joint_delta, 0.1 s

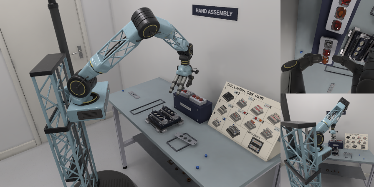R joints 14 49 49 99 -45 55 -169, 699 229 176, -2 -2 -100, -74 -68 3, 28, tips 0 -27 158, 30 125 157, 0 25 160, -30 125 157. Torso joints 603. Base. Camera 405 -1268 936, -1 89 -46, 99 -4 -10

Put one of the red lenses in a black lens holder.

R499501498502498497502501t500500500i500500500m500500500r500500500 B500500500
